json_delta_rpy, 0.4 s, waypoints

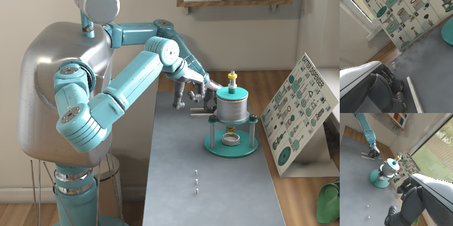R 449 -290 271, 0 0 -100, 77 64 0, 25, tips 17 19 106, 17 74 108, 6 43 74. L 557 195 17, 0 0 -100, -97 -26 0, 22, tips 16 -21 107, 17 -72 107, 6 -44 73. Base. Camera 448 -1522 865, -4 89 -45, 100 3 -3

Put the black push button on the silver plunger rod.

{"right": {"position": {"x": -0.1, "y": 0.0, "z": 0.1}, "thumb": {"thumb_x": -0.1, "thumb_y": -0.1, "thumb_z": 0.0}, "index": {"index_x": 0.0, "index_y": -0.8, "index_z": -0.1}, "middle": {"middle_x": -0.8, "middle_y": -0.1, "middle_z": -0.5}}, "left": {"position": {"x": 0.0, "y": 0.1, "z": 4.8}, "grip": 0.06, "thumb": {"thumb_x": 0.5, "thumb_y": -8.1, "thumb_z": -2.3}, "index": {"index_x": 1.0, "index_y": 10.3, "index_z": -3.2}, "middle": {"middle_x": 0.0, "middle_y": 0.0, "middle_z": -4.2}}, "base": {"forward": 0.1, "left": 0.0, "turn_left": 0.0}}
